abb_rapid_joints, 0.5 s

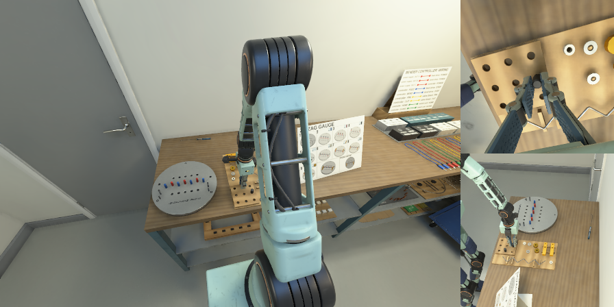R joints -1 32 -7 120 7 28 79, 444 -35 43, 0 0 -100, 100 -1 0, 14. Torso joints 440. Base. Camera 1 118 693, 71 -15 -69, -20 -98 0
MoveAbsJ [-1.0,32.0,-6.8,119.9,7.3,28.5,79.4], vmax, fine, tool0;
g_MoveTo 14.4;
Set_torso [440.2];
Set_base [0.0,0.0,0.0];

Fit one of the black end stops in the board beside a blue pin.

MoveAbsJ [-5.4,25.3,-6.6,117.8,4.4,37.2,86.5], vmax, fine, tool0;
g_MoveTo 0.0;
Set_base [-0.1,0.0,0.0];
